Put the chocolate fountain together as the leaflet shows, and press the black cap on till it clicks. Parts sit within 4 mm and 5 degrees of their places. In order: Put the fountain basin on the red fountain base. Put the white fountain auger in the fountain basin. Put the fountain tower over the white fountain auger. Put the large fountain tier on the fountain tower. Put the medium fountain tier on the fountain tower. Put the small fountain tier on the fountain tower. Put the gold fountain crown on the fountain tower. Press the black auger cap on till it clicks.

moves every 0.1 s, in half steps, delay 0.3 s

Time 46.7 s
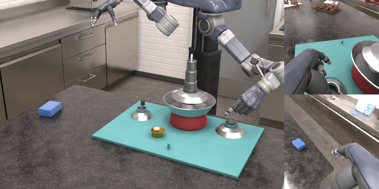C523 R451612739503591458400500494096t515488623i521606624m504606625r487607622l472604602e531611736 L592669602442575532549500587052t515499624i515407625m506456574r490460566l478461559e629648682

L508504503498498499500
hold
hold
L484516508
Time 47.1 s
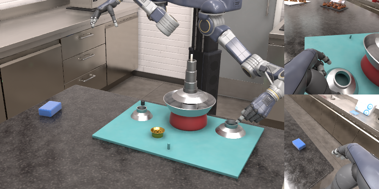C523 R451612739503591458400500494096t515488623i521606624m504606625r487607622l472604602e531611736 L598674601441575530545500589052t515499624i515407625m506456574r490460566l478461559e630649684

L470536512t500496500i500504500
L468542516
L472534514t500492500i500508500
L481520511t500488500i500512500
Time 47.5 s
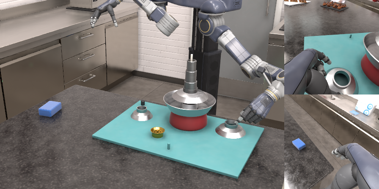C523 R452612739503591458400500494096t515488623i521606624m504606625r487607622l472604602e531611736 L595678602441576529545500589051t515498624i515408625m506456574r490460566l478461559e629652685

L492508507t500489500i500511500
L499502504t500495500i500506500
Lt501493499i501508499m500500499r500500499
Lt501479496i502521496m500500497r500500497l501500498
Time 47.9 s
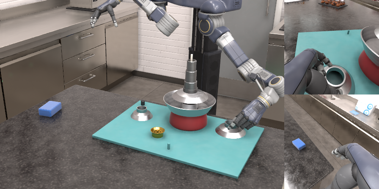C523 R451612739503591458400500494096t515488623i521606624m504606625r487607622l472604602e531611736 L591683604441576529545500589035t515488624i515419626m506456574r490460566l478461559e627655687

Lt503466491i504534490
L500494503t503464490i504535489m500500497r500500497l501500497
L500474503500498500500t503462488i505538487m500500497r500500497
L503448502500496500500t503464489i504536488m500500497r500500497l500500498
L505422504500492500500t503467491i504533490m500500497r500500497l500500498e520480500
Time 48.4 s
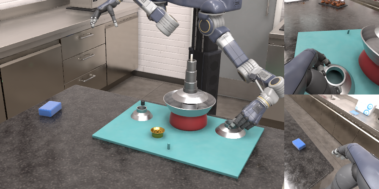C523 R451612739503591458400500494096t515488623i521606624m504606625r487607622l472604602e531611736 L591683604441576529545500589029t515484624i515423625m506456571r490460564l479461557e627656688

L505404504500488500500t503471493i504529493m500500497r500500497l500500498e524476501
L504394505500486500500t502477495i504524495m500500497l500499498e515480494
L502394504500486500500t502481496i501520496m500500497r500499498l500499498e495490484
L499394504500484500500t502483497i501518497m500500497r500499498l500499498e491488478
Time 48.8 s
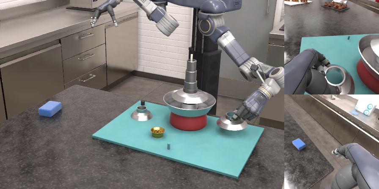C523 R451612739503591458400500494096t515488623i521606624m504606625r487607622l472604602e531611736 L592668604440576526540500592029t515483624i516423625m506456567r490460560l479460554e630652688

L496396505500484500500t501484498i501516498m500499498l500499498
L491394508500484500500t501483497i502517497r500499499
L483394515500484500500t501480496i502520496m500499499l500499499
L475396519499484502500t502480496r500499499
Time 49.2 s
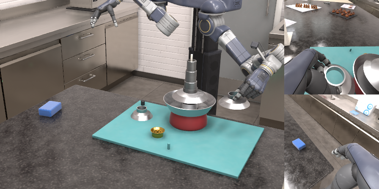C523 R451612739503591458400500494096t515488623i521606624m504606625r487607622l472604602e531611736 L592648604438576519530500596029t515484624i515423625m506456564r490459557l478459552e630651686

L467400523499484502500t502478496i503522496r499499499e513460483
L456406527500484500500t502477495i503523495r499498499
L447414530500484500500
L438424535500484500500
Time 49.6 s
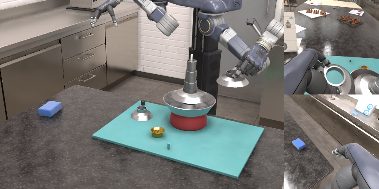C523 R452612739502591458400500494096t515488623i521606624m504606625r487607622l472604602e531611736 L587626606436576511518500598030t515484624i514423625m506455563r490458556l478458551e632644682

L433434542500484503500
L427448542500486503500e491466478
L423462544500486500500e490466477
L420476545500486500500e482472474
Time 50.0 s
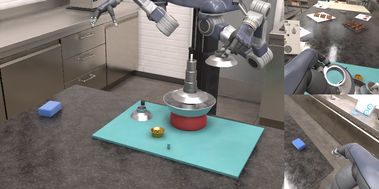C523 R451612739503591458400500494096t515488623i521606624m504606625r487607622l472604602e531611736 L573607613435576502504500600030t515484624i515423625m506455563r490457556l478458551e633633676

L420490545500488500500e484474478
L435502536500492500500t502478496i503522496e491480485
L456512527499494502500
L481508515
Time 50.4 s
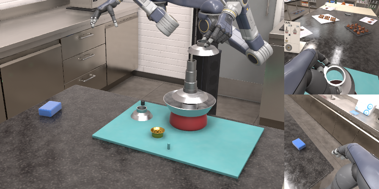C523 R451612739502591458400500494096t515488623i521606624m504606625r487607622l472604602e531611736 L558602621435576496494500600030t515484624i515423625m506455563r490457556l478458551e631628672

hold
Lt502479496i502521495
hold
L500502503t502480496i501520496
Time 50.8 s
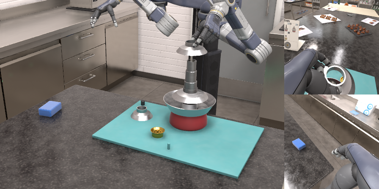C523 R451612739503591458400500494096t515488623i521606624m504606625r487607622l472604602e531611736 L550604625435576493490501600030t515484624i516423626m506455563r490457556l478458551e629626670

L503526500502500501500
L504554498503500502500t502478496i502521496
L503570500e504562531
L502576501e505564536
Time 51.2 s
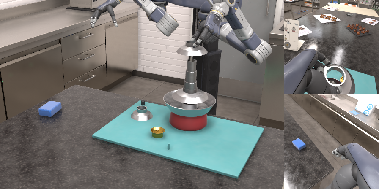C523 R451612739503591458400500494096t515488623i521606624m504606625r487607622l472604602e531611736 L550605625435576493491501600030t515484624i515423625m506455563r490457556l478458551e629626670

L499580504t502480496i502520496e501566541
L498582506e497568543
L499578504e493564545
L502572504e480568545
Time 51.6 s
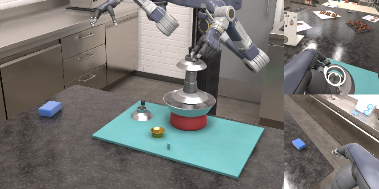C523 R452612739503591458400500494096t515488623i521606624m504606625r487607622l472604602e531611736 L550623624434575494491499600030t515484624i515423626m506455563r490457556l478458551e629642678

L502556504e470562535
L502538501e478542526
L502516501
L502504504
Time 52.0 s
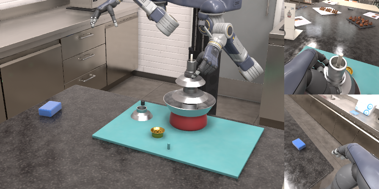C523 R451612739503591458400500494096t515488623i521606624m504606625r487607622l472604602e531611736 L550637624434575495491499600030t515484624i515423625m506455563r490457556l478458551e627653686

Lt501479496i502521496
Lt501478495i502522495
L500498503500500500500
hold
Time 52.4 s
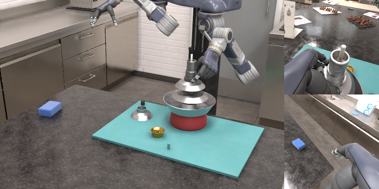C523 R451612739503591458400500494096t515488623i521606624m504606625r487607622l472604602e531611737 L550641624434575494491500600030t515484624i515423625m506455563r490457556l478458551e624659689

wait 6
Lt501478496i502521496
Lt501489499i501510499
Lt500501500i500499500
Lt500502500i500499500
Lt500503500i500498500
Lt500503500i500497500
Lt500506500i500493500m500501503r500502502l500501502
Lt500504500i500495500m500501506r500501504l500501503
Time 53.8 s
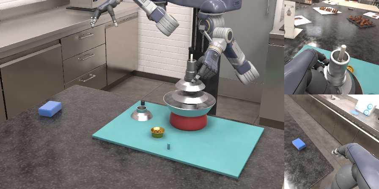C523 R451612739503591458400500494096t515488623i521606624m504606625r487607622l472604602e531611736 L550641624434575494491500600034t515487624i515421626m506455563r490457556l478458551e624659689

Lr501503504l501502506
Lm500500506r500501506l501501504
Li500499500m500500506r500500504l500500503
L510486503t500505500i500494500r500500504l500500502
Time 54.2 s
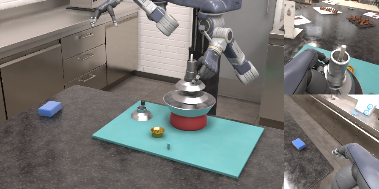C523 R451612739503591458400500494096t515488623i521606624m504606625r487607622l472604602e531611736 L550641624434575494491500600040t515491624i515415626m506456567r490458559l478459553e624659689

L526468505e499492489
L541446512500496500500m500500501r500500502e501484483
L553426520500494500500t500501500i500499500l500500501
L547414531500490500500r500500501
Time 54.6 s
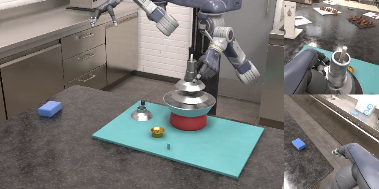C523 R451612739503591458400500494096t515488623i521606624m504606625r487607622l472604602e531611736 L552639624434575494490500600045t515494624i515412626m506456573r490460564l478460558e625658689

L529414545502488501500i500501500
L500428556499488502500l501501501
L473448562499488502500e506444462
L450474562500488500500e493452460
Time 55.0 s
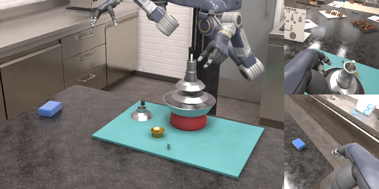C523 R452612739503591458400500494096t515488623i521606624m504606625r487607622l472604602e531611736 L561623629434575490484500599048t515496624i515410626m506456574r490460566l478460559e628652685

L435500558500490500500e483456459
L427520552500488503500e473466459
L423536544500486503500e456478456
L423550534499486502500e439490458
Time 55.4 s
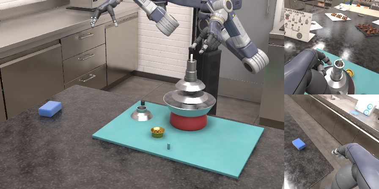C523 R451612739503591458400500494096t515488623i521606624m504606625r487607622l472604602e531611736 L552614642435574482474501597048t515496624i515410626m506456574r490460566l479461560e628637674

L425562528499486502500e434502464
L429572524499484502500e434512472
L431578518499484502500e433520482
L437584513500484503500e437528490
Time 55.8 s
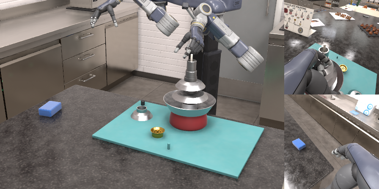C523 R451612739502591458400500494096t515488623i521606624m504606625r487607622l472604602e531611736 L538623649436573476465501594048t515496624i515410626m506456574r490460566l479461560e620634667

L441588508500484503500e444532497
L443590502499484502500e448534503
L444592497499486502500e451536508
L448594493500486500500e457538513
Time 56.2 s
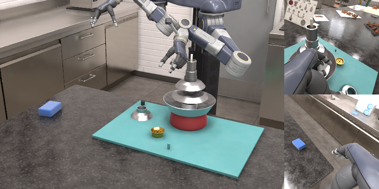C523 R451612739503591458400500494096t515488623i521606624m504606625r487607622l472604602e531611737 L523641651438572468454500589048t515496624i515410626m506456574r490460566l479461560e605638662

L453594489500486500500e462534516
L463582489499488502500e471528515
L475566491499490502500e477524513
L485540493
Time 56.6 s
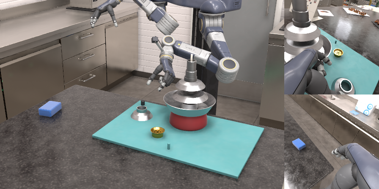C523 R451612739502591458400500494096t515488623i521606624m504606625r487607622l472604602e531611737 L510665649442571460443500582048t515496624i515410626m506456574r490460566l479461560e593648665

L494514498
L500502503
hold
hold
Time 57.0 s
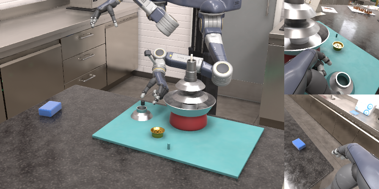C523 R451612739503591458400500494096t515488623i521606624m504606625r487607622l472604602e531611737 L506675647444571457440500580048t515496624i515410626m506456574r490460566l479461560e590651667

L492508497
L480526487t500499500
L472536481500498500500t500495500i500504500
L472534481t500494500i500505500
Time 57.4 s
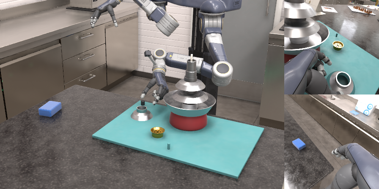C523 R452612739503591458400500494096t515488623i521606624m504606625r487607622l472604602e531611737 L506675646444571457440500580048t515496624i515410626m506456574r490460566l479461560e590652667

L479524489500500500500t500488500i500511500
L488512496t500489500i500511500e490496497
Lt500490500i500511500
Lt500498500i500504500
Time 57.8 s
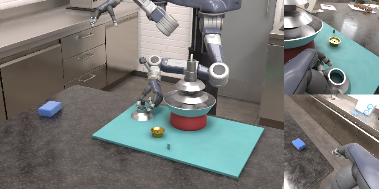C523 R451612739503591458400500494096t515488623i521606624m504606625r487607622l472604602e531611737 L500682642444571457439500579041t515491624i515415626m506456574r490460566l479461560e586653668

Lt501486498i501516497m500500498r500500498l500500498
Lt502472492i503528491m500500497r500500497
Lt504464488i505534487m500500497r500500497l501500497
L500484503t503467489i505531489m500500497r500500497
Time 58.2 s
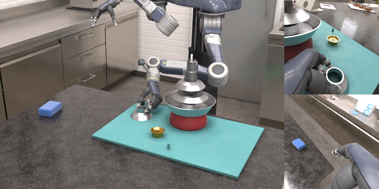C523 R452612739502591458400500494096t515488623i521606624m504606625r487607622l472604602e531611737 L499683642444571457439500579027t515482625i515425626m506456574r490460566l479461560e585653668

L502462501t503467490i502532489m500500497r500500497l501499497
L504434498t505468490i496532488m500500497r500500497e495476484
L508412493500502500500t508469491i498531489m500500497r500500497l500500498e495466476
L511400489500504500500t509472492i499528491m500500497r500499497l500500498e499460474
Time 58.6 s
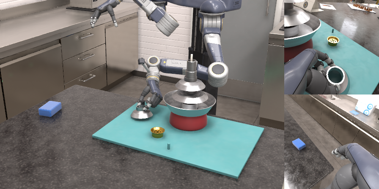C523 R451612739503591458400500494096t515488623i521606624m504606625r487607622l472604602e531611737 L499681642444571457439500579022t512479624i522427626m506456570r490460562l479461556e585653668

L515400484t506476494i502523494m500500497l500500498e504458475
L520400480500504500500t503480495i500519495m500500497r500499498l500499498e507456478
L521400479t501483496i501516496e511454479
L527402478498504499500t499485497i501514497m500499498r499499498l500499499e515454481
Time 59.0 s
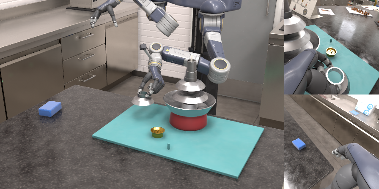C523 R451612739503591458400500494096t515488623i521606624m504606625r487607622l472604602e531611737 L502660639443571458441500580024t517480624i516427625m506456565r490459558l479460553e585644662

L533404477498504499500t499486497e521456483
L538406476500504500500t500483496i502517496r499499499l500499499e524458485
L538406476499504502500t500480496i503519496r500498499e527456488
L544412476499504502500t500479495i503520495e532458492
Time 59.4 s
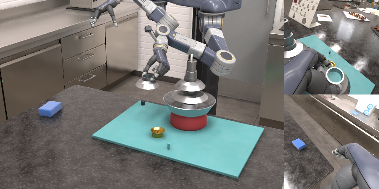C523 R451612739503591458400500494096t515488623i521606624m504606625r487607622l472604602e531611737 L506641634443571460443500582024t517481624i514427625m506455563r490459556l479459551e588636658

L554416476500504500500t500477495i503522495e539462495
L564420476500504500500e546468500
L570424478498504499500t501478495e562458505
L576432483497504500500e585440515
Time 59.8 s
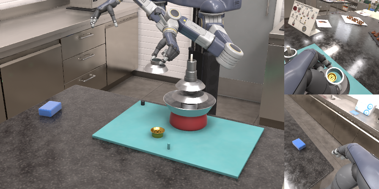C523 R451612739503591458400500494096t515488623i521606624m504606625r487607622l472604602e531611737 L516622628441571462445500584024t516480624i514427625m506455563r490457556l478458551e594627656

L582440492499504502500t500482496i503519496e602430528
L586452503t500483496i503517496e598452537
L587466511500504500500t500485497i503516497e580488541
L570488514t500486497i502515497
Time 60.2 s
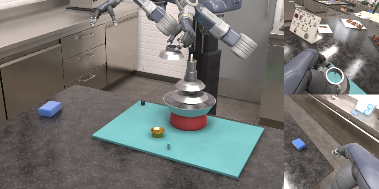C523 R451612739503591458400500494096t515488623i521606624m504606625r487607622l472604602e531611736 L534605623440571464448500586024t516480624i514427625m506455563r490457555l478458551e614613659

L546510513
L521516509t501485497i502516496
L506508505t501484497i502517496
L502500504
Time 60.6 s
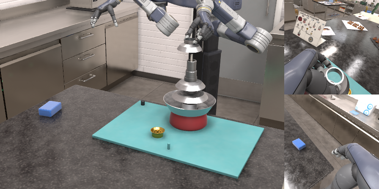C523 R452612739502591458400500494096t515488623i521606624m504606625r487607622l472604602e531611736 L549602625439571465450500587024t515480624i515427626m506455563r490457555l478458551e627614666

Lt501481496i502519496
Lt501480496
hold
L500504503t501482496i503518496
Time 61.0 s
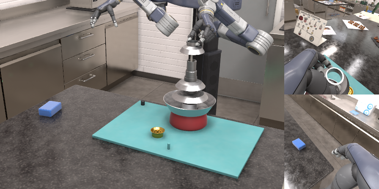C523 R451612739503591458400500494096t515488623i521606624m504606625r487607622l472604602e531611736 L550603626439571465450500586024t515481624i515427625m506455563r490457555l478458551e628615667

L500524497
L498548496t501485497i502516496e512538514
L498564499497500500500e514550521
L499570502e513556525
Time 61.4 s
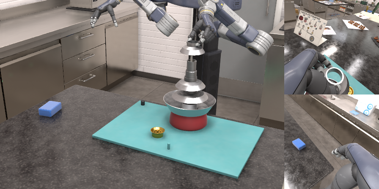C523 R451612739503591458400500494096t515488623i521606624m504606625r487607622l472604602e531611736 L550606625439571465450500586024t515480624i515427626m506455563r490457555l478458551e629617668

L499570504t501482496i502517496e511556526
L499564504t502481496i503518496e511548526
L499550504t502480496i503519496
L500532503
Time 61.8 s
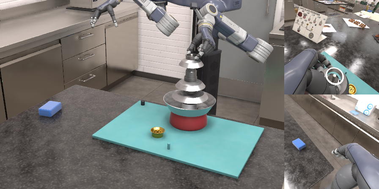C523 R451612739503591458400500494096t515488623i521606624m504606625r487607622l472604602e531611737 L549619624439571464450501586025t515481624i515427625m506455563r490457555l478458551e631626671

L500514503
hold
hold
L500500503t502482496i502518495
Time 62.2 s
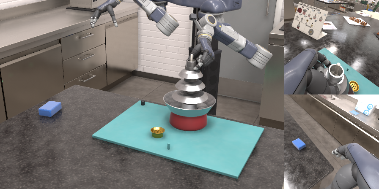C523 R451612739503591458400500494096t515488623i521606624m504606625r487607622l472604602e531611736 L549629624439571464450501586024t515480624i516427626m506455563r490457555l478458551e632635676

Lt501488498i501513498
Lt500496500i500504500
Lt500501500i500499500
Lt499502500i500498500
Lt499503500i500497500
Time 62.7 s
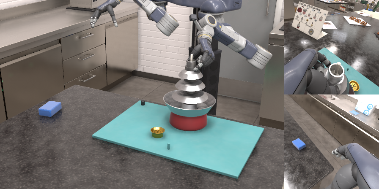C523 R451612739503591458400500494096t515488623i521606624m504606625r487607622l472604602e531611737 L549629624439571464450501586025t515480624i516426626m506455563r490457555l478458551e632635676

Lt500504500i500496500m500500501
Lt500506500i500494500m500501505r500501502l500501501
Lm500502507r500502506l500502505
Lt500502500m500502508r500502504l500501504
Lm500500506r500502506l501501506
